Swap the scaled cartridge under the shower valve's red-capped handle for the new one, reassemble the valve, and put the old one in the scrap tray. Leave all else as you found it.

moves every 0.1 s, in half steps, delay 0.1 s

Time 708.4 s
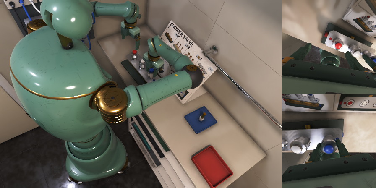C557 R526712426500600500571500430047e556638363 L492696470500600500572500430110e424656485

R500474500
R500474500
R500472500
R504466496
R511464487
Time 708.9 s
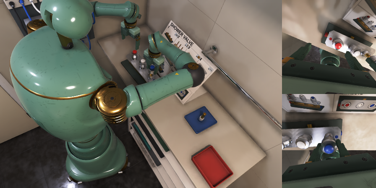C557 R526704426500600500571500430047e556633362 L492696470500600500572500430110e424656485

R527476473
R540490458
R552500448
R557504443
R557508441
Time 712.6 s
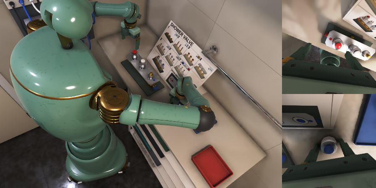C557 R564738387500600500571500430064e563648324 L492696470500600500572500430110e424656486

R498472500
R498462500
R500448500
R502436502
R498426504
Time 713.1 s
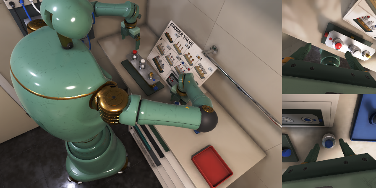C557 R564727387500600500571500430064e563642321 L492696470500600500572500430110e424656485

R492420508
R483422517500500500500
R471428525500500500503
R458442536
R448458546500500500495
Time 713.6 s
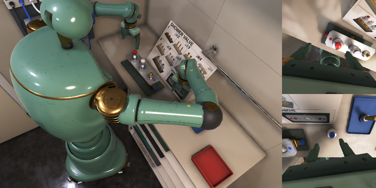C557 R560707392500600501571500430067e563633323 L492696470500600500572500430110e424656485

R442474555
R439484559
R437492561
R437494561
R439496561
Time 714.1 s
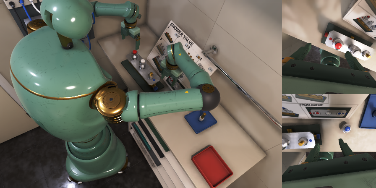C557 R543702408501600500571500430061e562631342 L492696470500600500572500430110e424656485

R439496561500500502497
R443496557
R450500550
R462512538
R475524523
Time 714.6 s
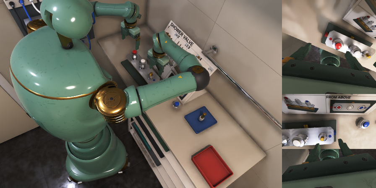C557 R528701424500600500571500430058e557633360 L492696470500600500572500430110e424656485

R487532513
R494534504
R496528500
R498518498
R500508498
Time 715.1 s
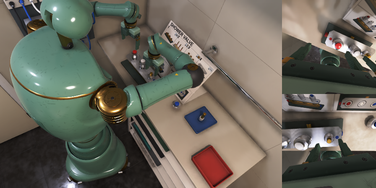C557 R525709426500600500571500430058e556637363 L492696470500600500572500430110e424656485

hold
hold
hold
R500506500500500500503
R500512500
R500518500500500500495
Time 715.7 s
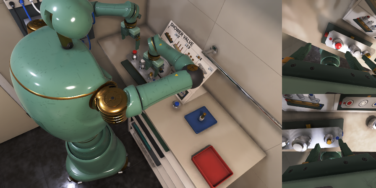C557 R525711426500600500571500430061e556638363 L492696470500600500572500430110e424656485

R500522500
R500524500
R500524500
R500520498
R500514498
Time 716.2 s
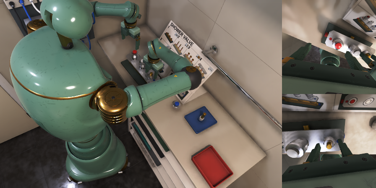C557 R526718426500600500571500430056e555642364 L492696470500600500572500430110e424656485

R500508498
hold
hold
R500498500
R500498500500500500460
R500498500500500500460
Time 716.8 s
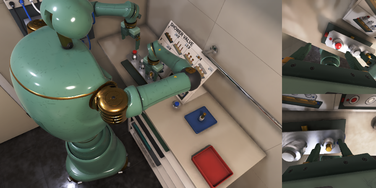C557 R526719426500600500571500430056e555643364 L492696470500600500572500430110e424656485

R498498500500500498460
R498498500500500498490
R500498498500500500490
R500500498500500500490
hold
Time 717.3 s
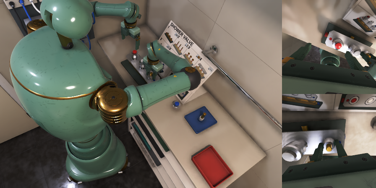C557 R526719426500600500571500430039e555643364 L492696470500600500572500430110e424656485

hold
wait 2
R500494500
R500490500
R498488500
R498488500
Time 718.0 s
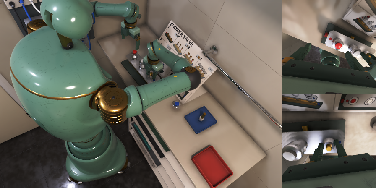C557 R526718426500600500571500430039e555642364 L492696470500600500572500430110e424656485

R500484500
R500480498
R498476498
R496474500
R498474500
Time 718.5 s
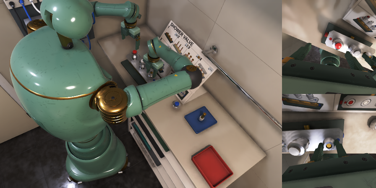C557 R526713426501600500571500430039e555638363 L492696470500600500572500430110e424656485

R498476498
R498480498
R500486500
hold
hold
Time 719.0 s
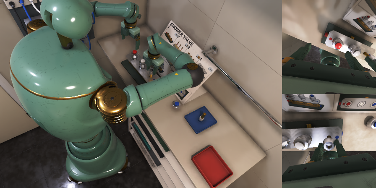C557 R525708426500600500571500430039e555636363 L492696470500600500572500430110e424656485

hold
R500492498
R504486496
R515486485
R527492475
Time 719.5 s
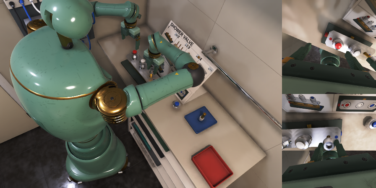C557 R526706426501600500571500430039e556635362 L492696470500600500572500430110e424656485

R540498464
R550502456e521506443
R558504447
R562508445500500500500
R560518449
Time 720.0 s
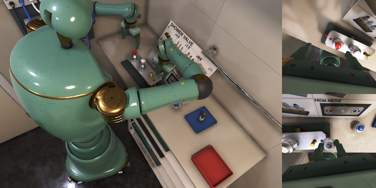C557 R541707413500600500571500430039e562635345 L492696470500600500572500430110e424656485

R554528455
R540540466
R525550479
R511560487
R504564496
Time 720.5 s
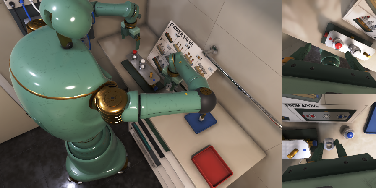C557 R551719404500600500571500430039e563641337 L492696470500600500572500430110e424656485

R500562498
R498558498
R498546498
R498534498
R498524498
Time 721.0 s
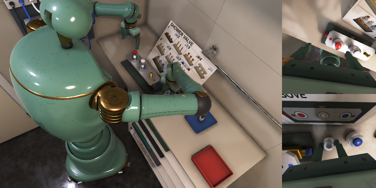C557 R551734404500600500571500430039e562649339 L492696470500600500572500430110e424656485

R498516498
R498512498
R500510498
R500508500
R500508500
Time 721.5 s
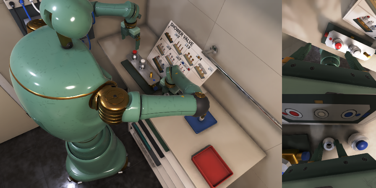C557 R551738404500600500571500430039e562651340 L492696470500600500572500430110e424656485

R500504500
hold
hold
R498498500500500500519
hold
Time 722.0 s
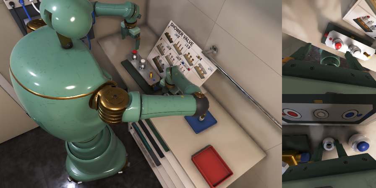C557 R551739404500600500571500430056e562651340 L492696470500600500572500430110e424656485

hold
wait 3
L504500496500500500494
L508502492500500500477
L515506485
L523510479500500500460
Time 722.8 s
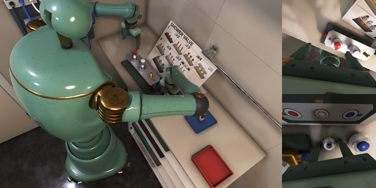C557 R551739404500600500571500430058e562651340 L493696469500600500572500430110e425656485

L525514479500500500460
L521516481500500500462
L513522485
L508526492
L502526496
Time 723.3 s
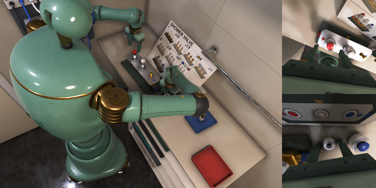C557 R551739404500600500571500430058e562651340 L499701464499600500572500430067e431658482

L500526498e498526494
L500526500
L500528500500500500497
L502526500
L500524498
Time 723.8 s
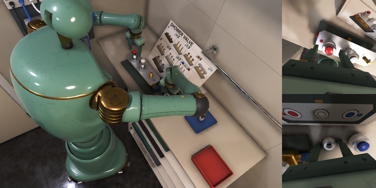C557 R551739404500600500571500430058e562651340 L500709464499600500572500430064e431664480

L500518498
L500514498
hold
L498500500
hold
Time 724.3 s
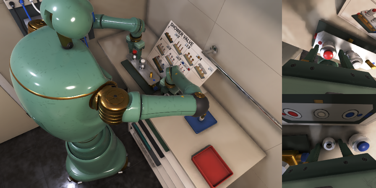C557 R551739404500600500571500430058e562651340 L500714463499600500572500430064e430668479

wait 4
L498498500
hold
hold
L498498500500500498460
L498498500500500498460
L500500500500500500460
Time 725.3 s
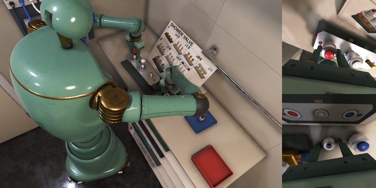C557 R551739404500600500571500430058e562652340 L500713464500600500572500430047e430668479

L500500498500500500490
R500500500 L500500498500500500490
L500500498500500500490
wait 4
L500496498
L500492500
L500488500
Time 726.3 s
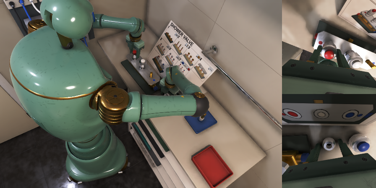C557 R551739404500600500571500430058e562652340 L500713464500600500572500430047e430667479

L500488500
hold
hold
hold
L500492500
L500484498
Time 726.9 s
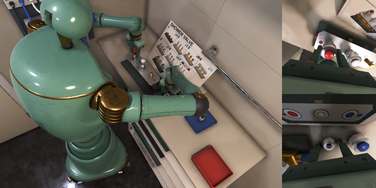C557 R551739404500600500571500430058e562652340 L500711464500600500572500430047e430666480

L500478498
L498474500
L498470508
L501470520e502486504
L500482540
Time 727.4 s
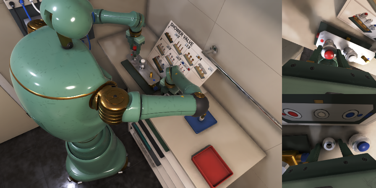C557 R551739404500600500571500430058e562652340 L500704466500600500572500430047e430661481

L497498558
L499504570
L501506574
L497510574
L491516570
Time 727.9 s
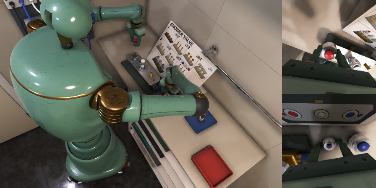C557 R551739404500600500571500430058e562652340 L500705483500600499572500430047e429662482

L485520569
L479524567
L473530561
L469534555e482522499
L468538552
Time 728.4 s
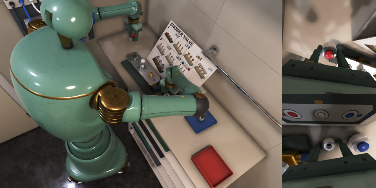C557 R551739404500600500571500430058e562652340 L494713502500600499571500430047e425666482

L470542549
L476544539
L481546529
L485548517
L490550508
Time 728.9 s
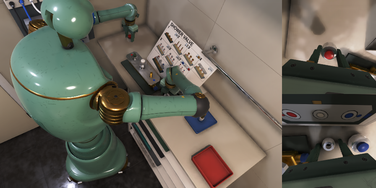C557 R551739404500600500571500430058e562652340 L489724512500600500571500430047e424669481

L494546502
L496536500
L498526500
L498516500
L498512500
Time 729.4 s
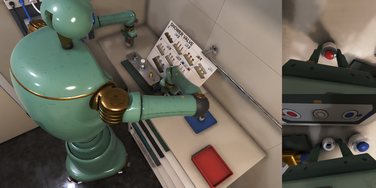C557 R551739404500600500571500430058e562652340 L488734512500600500572500430047e424674478

L498512500
R498498500 L500512500
L500510500
hold
hold
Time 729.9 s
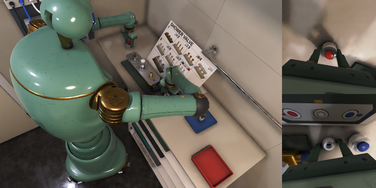C557 R551739404500600500571500430058e562652340 L489737512500600500572500430047e425675478

L498502500500500500517
hold
hold
hold
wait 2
L498492500
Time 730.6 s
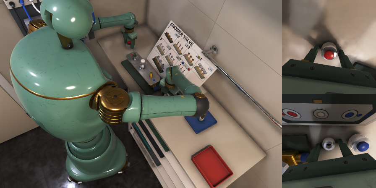C557 R551739404500600500571500430058e562652340 L489738512500600500572500430064e425675477

L498484500
L496470500
L496458502
L496450502
L498446500
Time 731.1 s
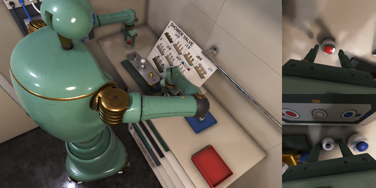C557 R551739403500600500571500430058e562652340 L489728511500600500571500430064e423672480

L506442492
L513442481
L520450465
L526454453
L530460447
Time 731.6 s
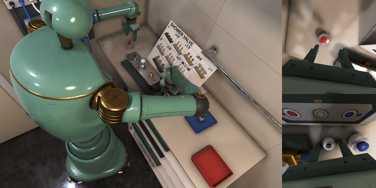C557 R551739404500600500571500430058e562652340 L493713504500600500572500430064e424667482

L529462441
L525468435
L521474433500500500503
L513482429
L507486426498500500495
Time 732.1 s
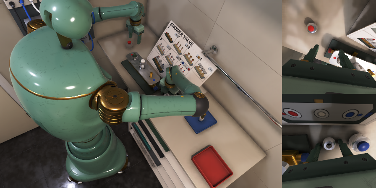C557 R551739404500600500571500430058e562652340 L499705486500600501572501430067e428663482

L503490426
L501492426
L499494434
L499498444498502500497
L498508460
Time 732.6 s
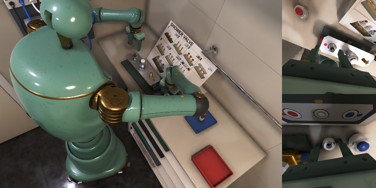C557 R551739404500600500571500430058e562652340 L500704469500600501572500430057e429661482

L499516476
L499522486
L500524492e502524492
L500524496
L500526498
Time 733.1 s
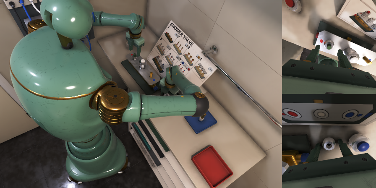C557 R551739404500600500571500430058e562652340 L499709464500600500571500430057e430665480

L500526500
L500526500502500500503
L500526500
L498524500500500500496
L498520500
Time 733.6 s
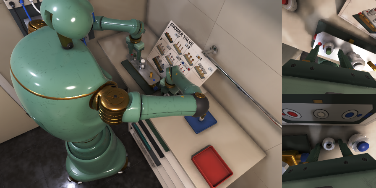C557 R551739404500600500571500430058e562652340 L500717464500600500571500430057e430671478

L498514500
L500506500
hold
hold
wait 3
L498500500500500500460
